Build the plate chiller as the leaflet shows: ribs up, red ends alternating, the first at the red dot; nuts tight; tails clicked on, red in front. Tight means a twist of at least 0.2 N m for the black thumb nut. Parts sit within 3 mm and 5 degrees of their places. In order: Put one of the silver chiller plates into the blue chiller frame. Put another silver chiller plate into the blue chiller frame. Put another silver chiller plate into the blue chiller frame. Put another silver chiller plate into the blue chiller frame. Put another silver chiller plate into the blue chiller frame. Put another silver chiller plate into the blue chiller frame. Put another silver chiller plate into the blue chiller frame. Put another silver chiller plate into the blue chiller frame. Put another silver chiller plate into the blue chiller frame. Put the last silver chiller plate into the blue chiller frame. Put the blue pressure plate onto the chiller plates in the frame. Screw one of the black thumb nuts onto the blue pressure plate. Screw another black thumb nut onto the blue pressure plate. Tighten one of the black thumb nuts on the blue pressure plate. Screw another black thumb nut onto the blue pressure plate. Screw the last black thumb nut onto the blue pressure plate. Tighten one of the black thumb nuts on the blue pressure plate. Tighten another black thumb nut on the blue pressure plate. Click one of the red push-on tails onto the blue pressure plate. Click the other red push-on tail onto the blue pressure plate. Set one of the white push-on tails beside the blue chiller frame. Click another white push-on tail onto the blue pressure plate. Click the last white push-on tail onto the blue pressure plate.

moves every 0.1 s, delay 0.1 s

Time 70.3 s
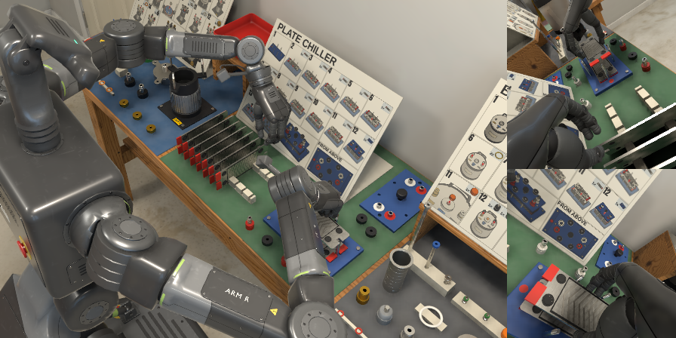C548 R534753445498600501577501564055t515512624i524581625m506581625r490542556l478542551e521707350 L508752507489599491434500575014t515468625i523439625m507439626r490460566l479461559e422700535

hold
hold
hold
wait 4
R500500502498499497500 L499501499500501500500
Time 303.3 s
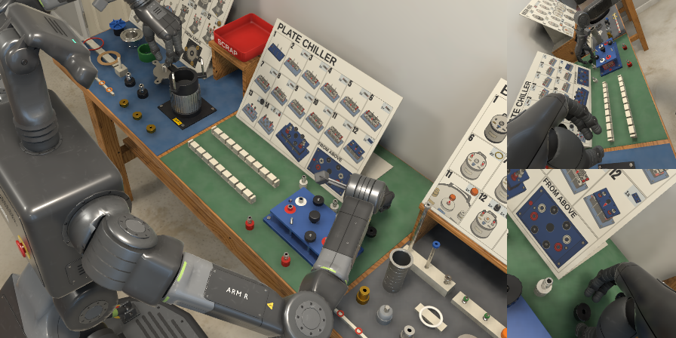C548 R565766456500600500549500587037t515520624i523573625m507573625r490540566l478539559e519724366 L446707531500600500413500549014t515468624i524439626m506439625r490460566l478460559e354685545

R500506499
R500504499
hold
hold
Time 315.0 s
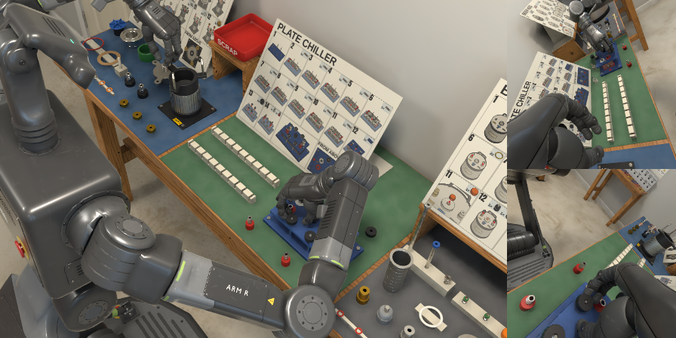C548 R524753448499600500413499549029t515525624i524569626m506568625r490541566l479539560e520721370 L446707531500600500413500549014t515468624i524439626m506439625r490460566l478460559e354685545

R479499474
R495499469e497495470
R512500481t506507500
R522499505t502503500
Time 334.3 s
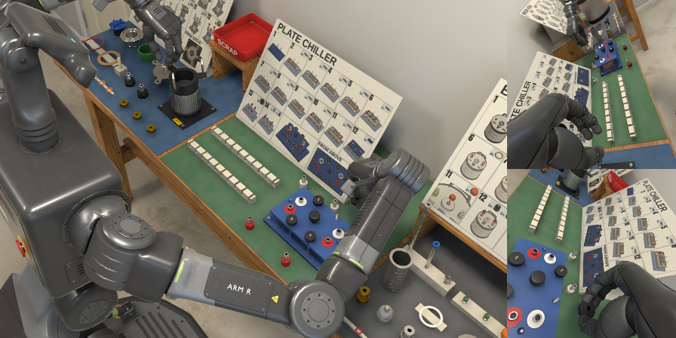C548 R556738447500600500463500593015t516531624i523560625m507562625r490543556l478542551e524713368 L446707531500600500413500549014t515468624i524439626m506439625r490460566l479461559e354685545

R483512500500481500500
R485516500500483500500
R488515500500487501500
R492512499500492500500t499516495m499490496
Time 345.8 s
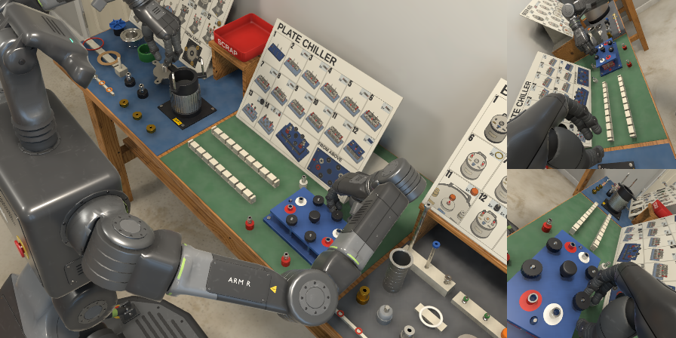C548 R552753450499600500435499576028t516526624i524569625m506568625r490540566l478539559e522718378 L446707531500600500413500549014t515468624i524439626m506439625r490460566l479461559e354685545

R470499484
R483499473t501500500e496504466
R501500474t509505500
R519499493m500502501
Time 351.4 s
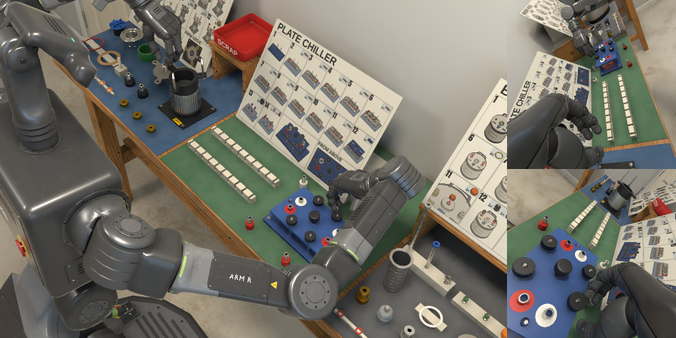C548 R551754452499600500435499576028t515526624i524568625m506568625r490540566l478540559e521720377 L446707531500600499413500549014t515468624i524439626m506439625r490460566l479461559e354685545

R482498479
R498499485t509502500m500501500
R507499496t509505500m501503501
R509499503500499500500t503502500
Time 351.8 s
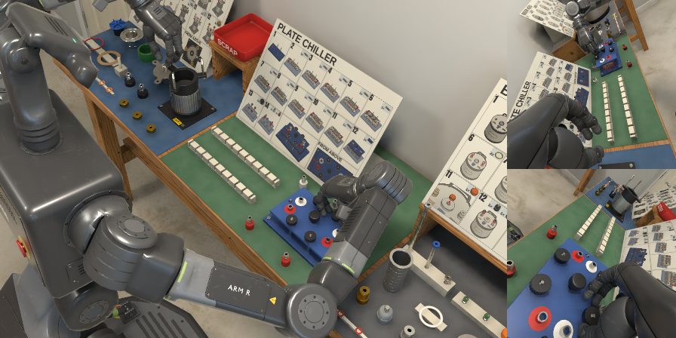C548 R546754446500600500435500576028t515524624i524568625m506568625r490540566l478540559e521720370 L446707531500600500413500549014t515468624i524439626m506439625r490460566l479461559e354685544

R505500504500483500500t500501500
R502500501500464500500
R500498500500467500500
R500498500500484500500
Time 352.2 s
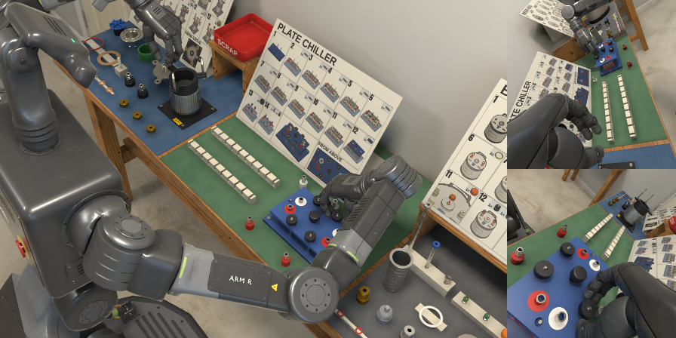C548 R548754448499600500415499553028t516526624i524568625m507569625r490540566l478540559e523716382 L446707531500600500413500549014t515468624i524439626m506439625r490460566l479461559e354685545

hold
hold
hold
hold
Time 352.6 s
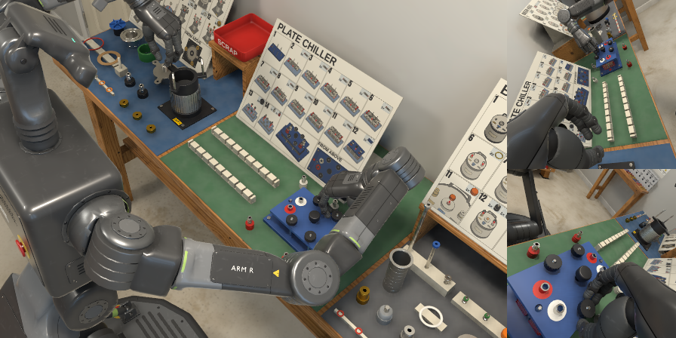C548 R548754447499600500411499546028t516526624i524568625m507569625r490540566l478540559e523716383 L446707531500600500413500549014t515468624i524439626m506439625r490460566l479461559e354685544

R498499499t499504500i500497500m499495500
R497498499i500496500
Ri500496500m500495500
Rt500499500i500496500m500495500
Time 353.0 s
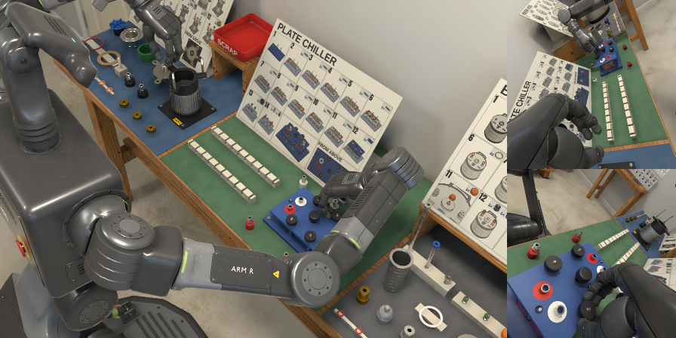C548 R548754447499600500411499546022t515527625i524564625m506564625r490540566l478540559e523716382 L446707531500600500413500549014t515468624i524439626m506439625r490460566l479461559e354685544

Ri500496500m500495500
Ri500496500m500494500
Rt501508498i499498499m500498498
Rt502521494i499494497m500493496r500501498l501500498
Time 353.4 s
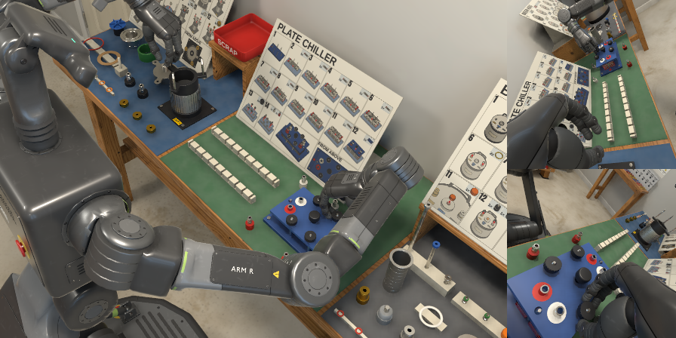C548 R548754448499600500411499546020t515526624i524562625m506560626r490540566l478540559e523716382 L446707531500600500413500549014t515468624i524439626m506439625r490460566l479461559e354685544

Rt503532488i498488495m499489493r500500497
R499498499500501500500t503533487i498486495m499486493l501500497
R499498499500504500500r500500497
R499497500500507500500i497486495r500500497l500500498
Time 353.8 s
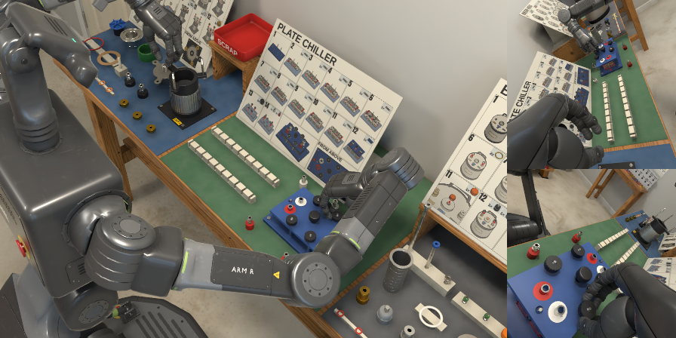C548 R548754447499600500413499549016t515530624i524562625m506560625r490540563l479540556e523716382 L446707531500600500413500549014t515468624i524439626m506439625r490460566l479461559e354685544

R499497499500510500500r500500497l500500498
R499498499500512499500t504530488r500500497l500500498
R499498499500514499500
R499498500500516500500t506530488i498486495r500501497l500501498
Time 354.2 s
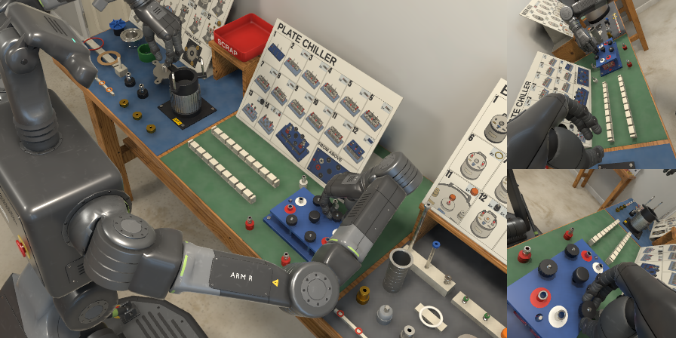C548 R548754447500600499422500562016t512530624i523561625m506560625r491540559l479540554e522718377 L446707531500600500413500549014t515468624i524439626m506439625r490460566l479461559e354685544

R500498500501517500500
R500498500501517500500
R500498500500516500500t509531488m499485493r499501499l500501498
R500498500500515500500
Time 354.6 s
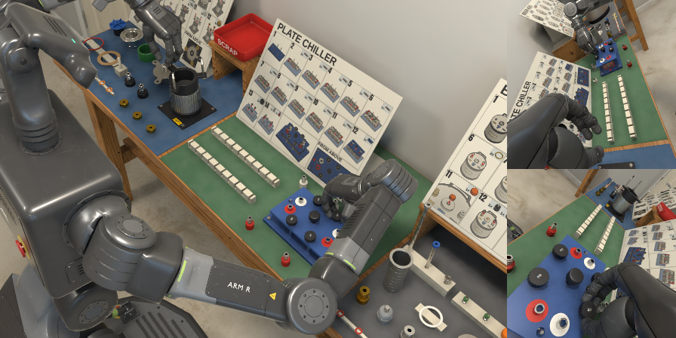C548 R548754447499600500438500579015t510530624i524560624m506561625r490541557l479541552e521721371 L446707531500600500413500549014t515468624i524439626m506439625r490460566l479461559e354685545

R500498500500515500500
R500498500500514500500t511530488r500502499e498500486
R500498500500511499500
R500498500500508499500
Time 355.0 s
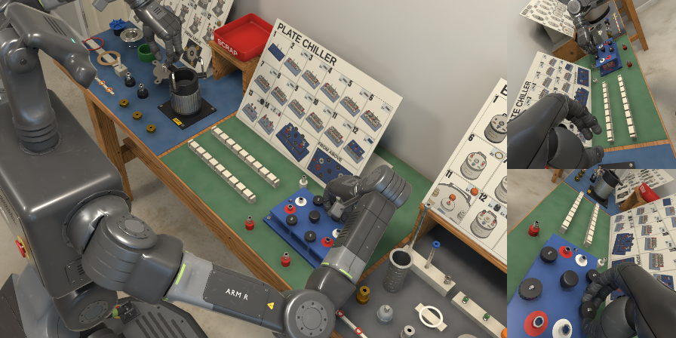C548 R548754447499600499454500589015t511530624i524560625m505560625r490543556l478541551e520721366 L446707531500600500413500549014t515468624i524439626m506439625r490460566l479461559e354685545

R500498500500506500500
R500498500500505500500
R500498500501505500500t512531487i497486495
R500498500501506500500
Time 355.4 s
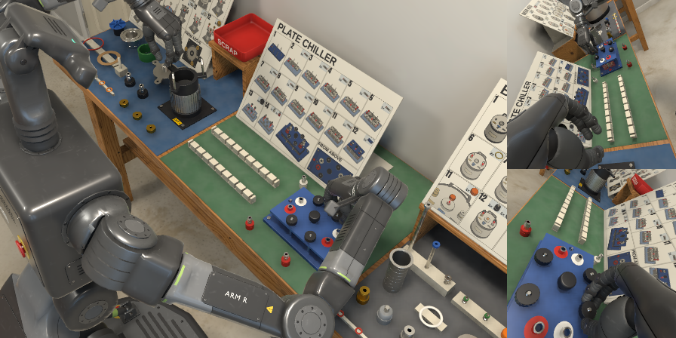C548 R548754447499600500460500592015t511530624i525560625m505560625r490543556l478541551e519722364 L446707531500600500413500549014t515468624i524439626m506439625r490460566l479461559e354685545

R500498500500506500500
R500498500500505499500
R500498500500505499500
R500498500500505500500
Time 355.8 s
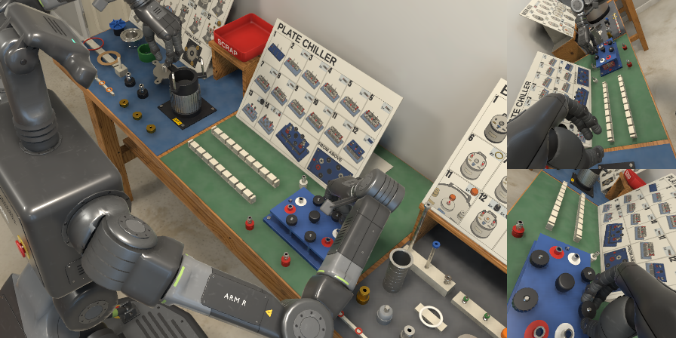C548 R548754447500600500467500594015t511530624i525560625m505560625r490543556l478541551e519722362 L446707531500600500413500549014t515468624i524439626m506439625r490460566l479461559e354685545

R500498500500506500500t513531487i496486494
R500498500500506500500
R500498500500506500500
R500498500500505500500
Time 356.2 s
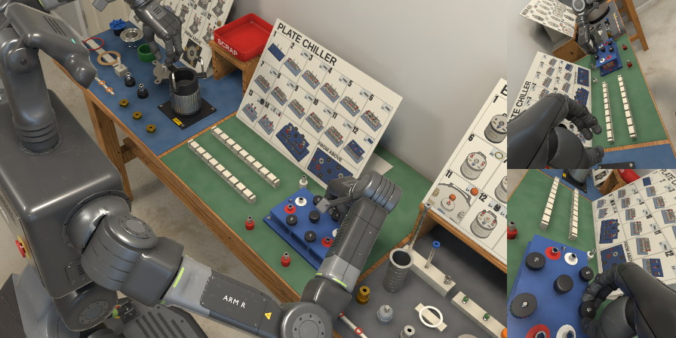C548 R548754447499600500474500597015t512530624i524560625m505560625r490543556l478541551e518722361 L446707531500600500413500549014t515468624i524439626m506439625r490460566l479461559e354685545

R500498499500505499500
R500498499500506499500
R500498500500506500500t514531487i496485494
R500498500500505500500
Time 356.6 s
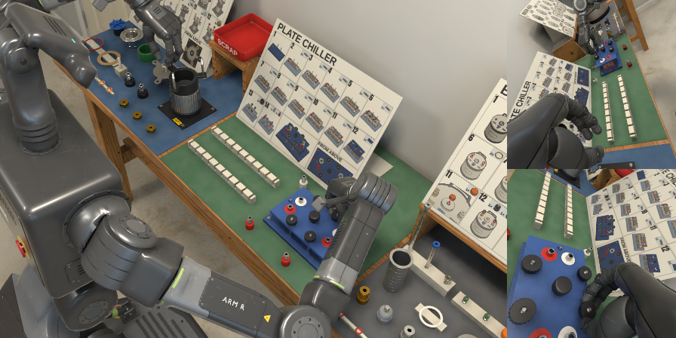C548 R548754447499600500481500598016t512530624i524561625m505560625r490543556l478541551e518722359 L446707531500600500413500549014t515468624i524439626m506439625r490460566l479461559e354685545

R500498499500505500500
R499498499500506500500
R497498499500506500500i498483493m501491495
R497498499500505500500m501492496
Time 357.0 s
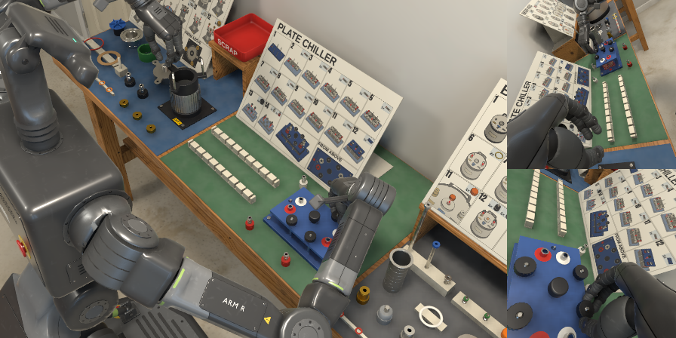C548 R549754447500600500488500599014t514530624i522562625m505556623r490543556l478541551e518722358 L446707531500600500413500549014t515468624i524439626m506439625r490460566l479461559e354685544

R497499499500505500500
R497499499499506500500
R496498499499509501500
R496498499499512501500
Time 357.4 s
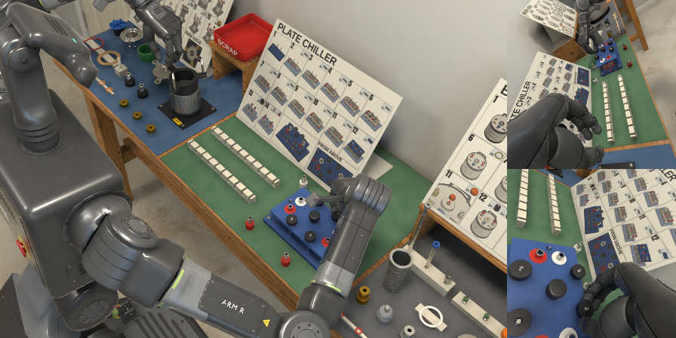C548 R549754447500600500497500600014t513530624i523562625m507557624r490543556l478541551e517723357 L446707531500600500413500549014t515468624i524439626m506439625r490460566l479461559e354685544

R496499499500514500500
R496498499500514500500
R497498499500512500500
R497498499500508500500t516531486
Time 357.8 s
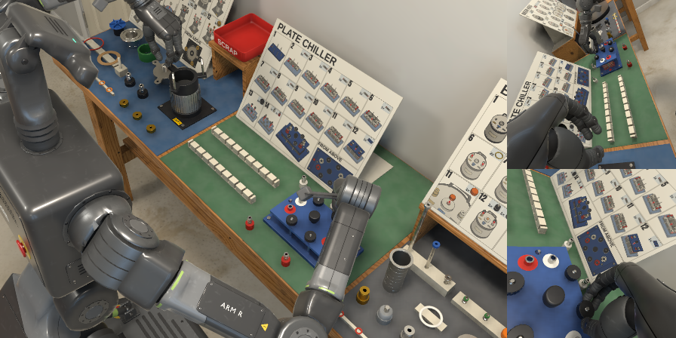C548 R549754447500600500515500599014t511531623i523562625m507558624r490543556l478541551e516723354 L446707531500600500413500549014t515468624i524439626m506439625r490460566l479461559e354685544

R497498499499506500500
R497498499499505501500
R497498500500505501500
R495498500500506500500
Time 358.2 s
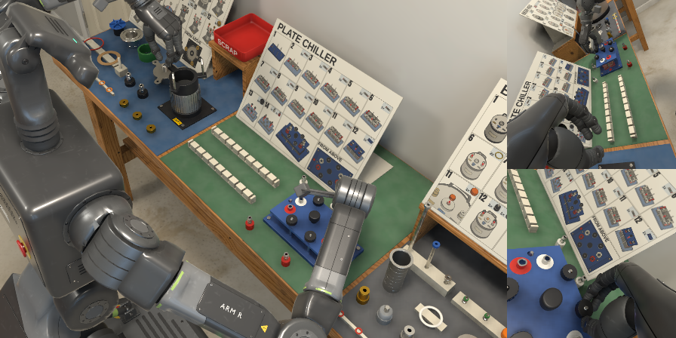C548 R550754447500600500522500597011t513533623i522563625m507554623r490543556l478541551e516723353 L446707531500600500413500549014t515468624i524439626m506439625r490460566l479461559e354685544

R493498501500509500500t514529487i498480492m499495498
R493498502499512501500
R494498502499514501500
R494497502500514501500t515528487i497479491m500498499
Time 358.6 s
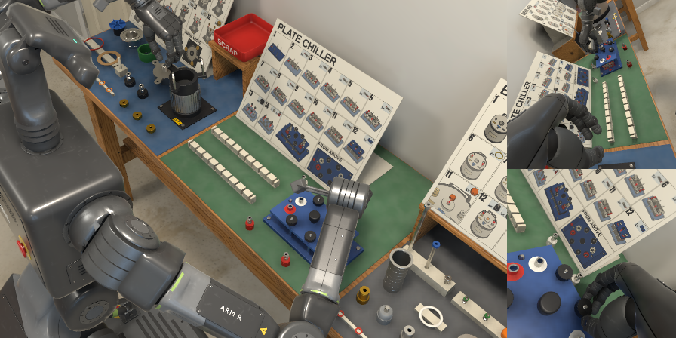C548 R550754446500600500538500593009t512534623i524563625m506552622r490543556l478541551e515724353 L446707531500600500413500549014t515468624i524439626m506439625r490460566l479461559e354685544

R494497502500511500500
R494498502500507500500
R494498502500505500500
R494497502500505501500t518528487
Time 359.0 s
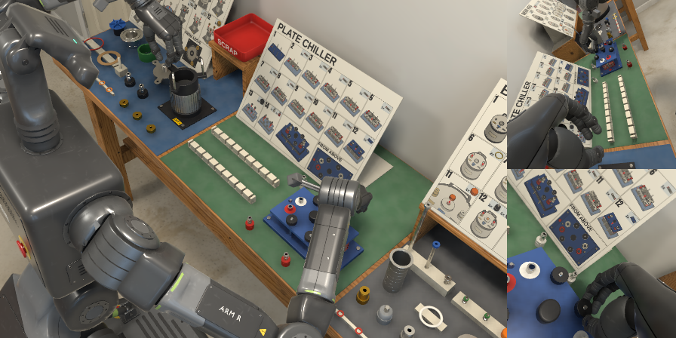C548 R550754446500600500548500587009t511534623i524563625m506553622r490543556l478541551e515724353 L446707531500600500413500549014t515468624i524439626m506439625r490460566l479461559e354685544

R494497503499505501500
R494497503500505501500
R493498503500505500500
R493498503500505500500t519527487i497479491m500499500
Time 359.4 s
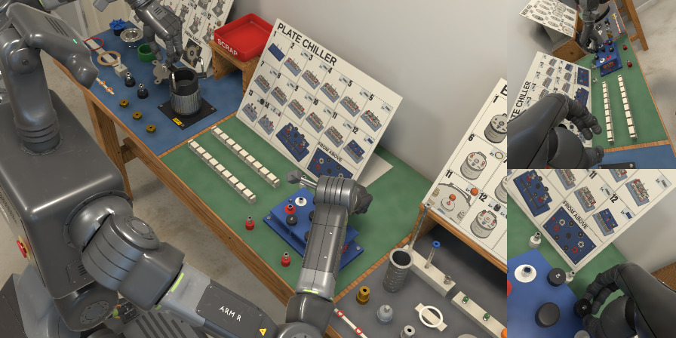C548 R550754446500600500555500584007t512536622i523562625m506551622r490543556l478541551e515725353 L446707531500600500413500549014t515468624i524439626m506439625r490460566l479461559e354685544

R492497504500504501500t517525488i498481492m500495497
R492497505500504501500
R492497505500504501500
R491497505500504501500
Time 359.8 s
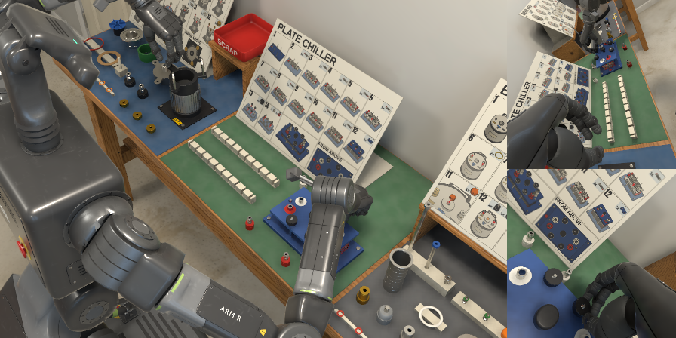C548 R550754446500600500561500579004t512536622i524562625m506548619r490543556l478541551e515725353 L446707531500600500413500549014t515468624i524439626m506439625r490460566l479461559e354685544

Rt506527488i497482494m499496499
hold
hold
R493498504t510525489i498480493m500496498
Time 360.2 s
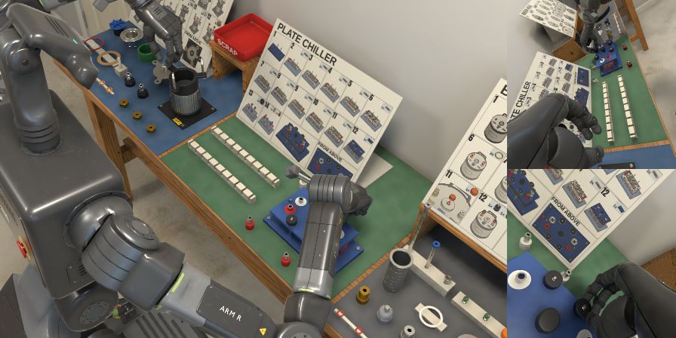C548 R550754446500600500563500578000t507540621i522562625m505547620r490543556l478541551e515725354 L446707531500600500413500549014t515468624i524439626m506439625r490460566l479461559e354685544

R499498500500500500500
hold
Rm499493497
R495499501i496481493
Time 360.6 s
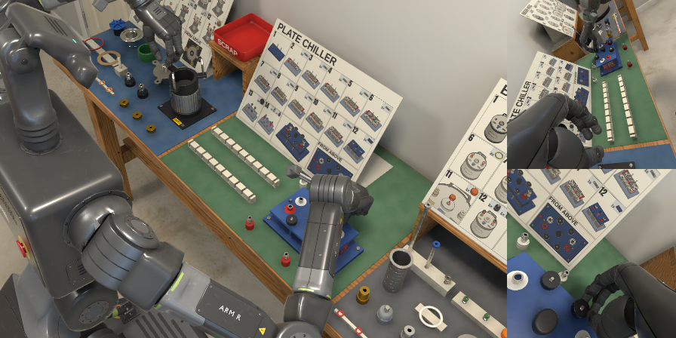C548 R551753446500600500563500577000t508542621i524560625m506550622r490543556l478541551e515725354 L446707531500600500413500549014t515468624i524439626m506439625r490460566l479461559e354685544

hold
R499499499500500500500t510523490m501490495
R498499499
Rm502488494
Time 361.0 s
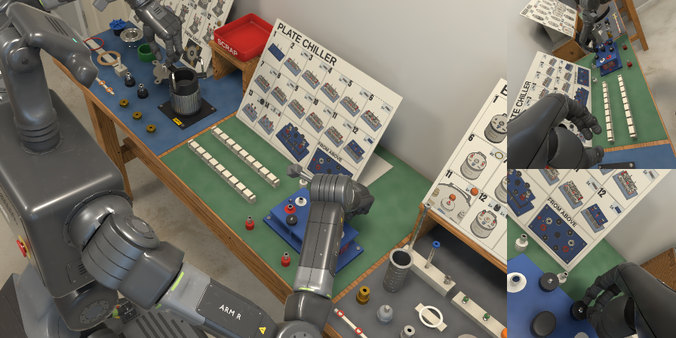C548 R551753446501600501564499577000t513550619i523557625m502551623r490543556l478541551e515725354 L446707531500600500413500549014t515468624i524439626m506439625r490460566l479461559e354685544

Ri498484494
hold
Rt504512494i498486494m503490494
Rt502497501i498495497m503501499r500500503l501499502
Rt501479505i499508499m501513501r500497505l501498506
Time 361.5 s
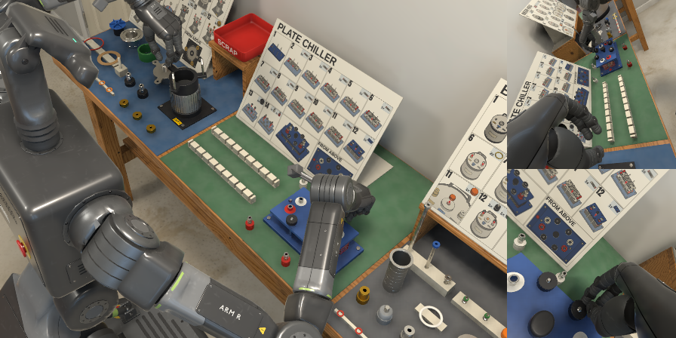C548 R552753446501600500564499577000t516552618i524557625m506550623r490543556l478541551e515725353 L446707531500600500413500549014t515468624i524439626m506439625r490460566l479461559e354685544

Rt498472506i500512500m500519502r500498509l500498505
Rt498467507i501511501m500518503r500498507l500499503
Rt500465507i500507501l500500502
Rt503470504r500500502
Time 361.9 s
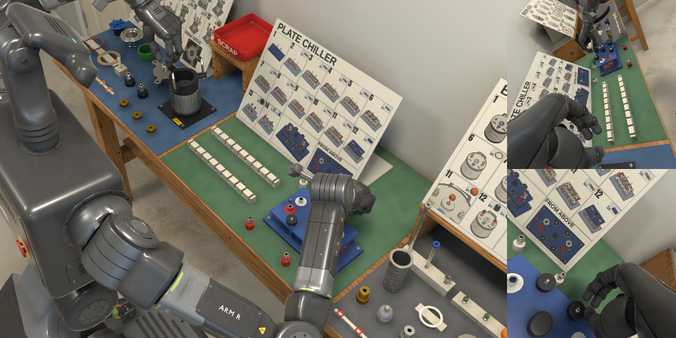C548 R551752446501600501564499577022t513531623i524568625m506568625r490540565l478539556e515725354 L446707531500600500413500549014t515468624i524439626m506439625r490460566l479461559e354685544

Rt502490501m500501500l500500502
Rt500504500l500500502
Rt500510500
Rt500509500
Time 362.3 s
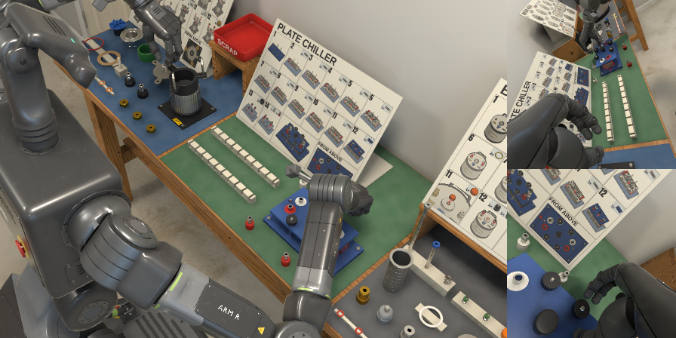C548 R550753446500600500563500577038t515517625i523570626m506570625r490540566l478539558e515725354 L446707531500600500413500549014t515468624i524439626m506439625r490460566l479461559e354685545

hold
R500499499
hold
R498499500500490501500
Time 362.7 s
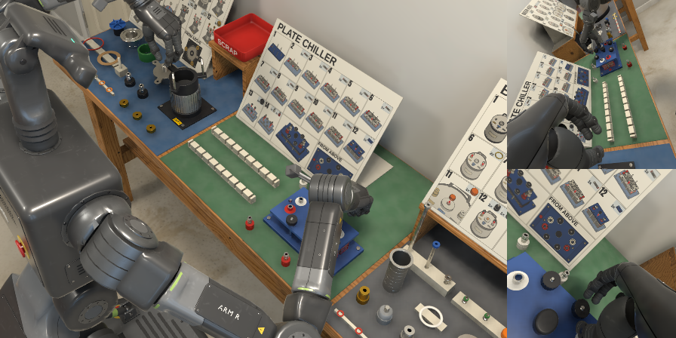C548 R550753446500600500563500577031t516524625i523570626m506570625r490540566l478539559e515725354 L446707531500600500413500549014t515468624i524439626m506439625r490460566l479461559e354685545

R493500502500471501500
R492500502500457501500
R495499501500452500500
R498499500500451500500
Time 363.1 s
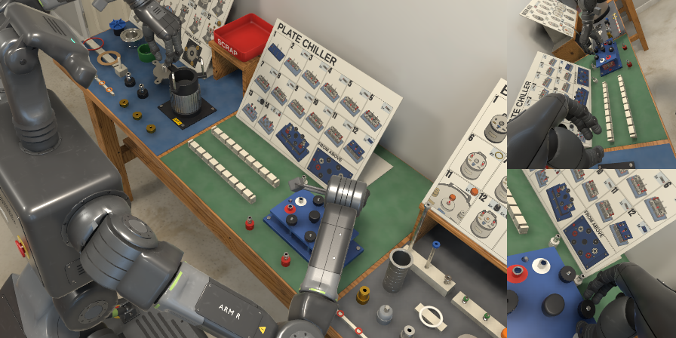C548 R548754447500600499516501599031t516524625i523570626m506570625r490540566l478539559e516722354 L446707531500600500413500549014t515468624i524439626m506439625r490460566l479461559e354685545

R499499500500451500500
R500499500501451500500
R500499500501451500500
R499499500500450500500
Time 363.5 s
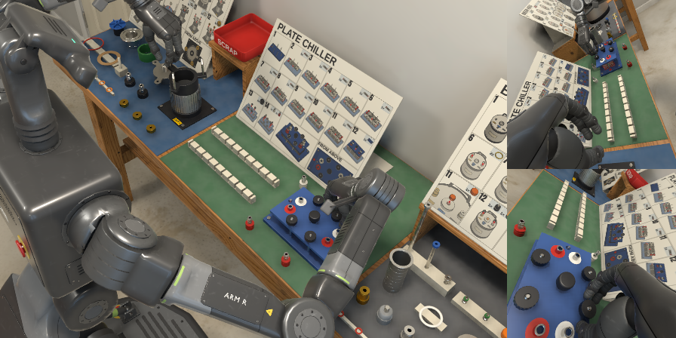C548 R548754447500600499449500586031t516524625i523570626m506570625r490540566l478539559e520720367 L446707531500600500413500549014t515468624i524439626m506439625r490460566l479461559e354685545

R499498500500451500500
R499498500500459500500
R499498500500478500500
hold
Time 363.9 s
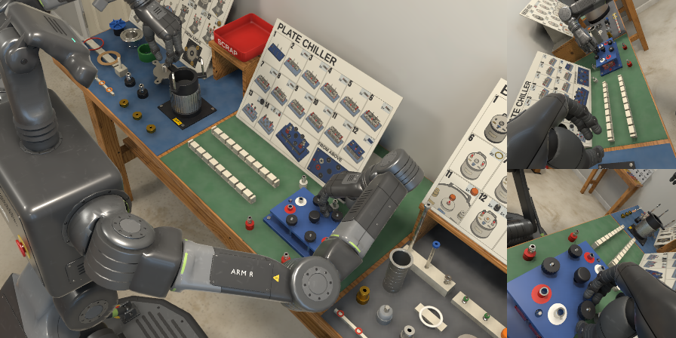C548 R548753447499600500412499547031t516524625i523570626m506570625r490540566l478539559e523716382 L446707531500600500413500549014t515468624i524439626m506439625r490460566l479461559e354685545

hold
hold
hold
hold
hold
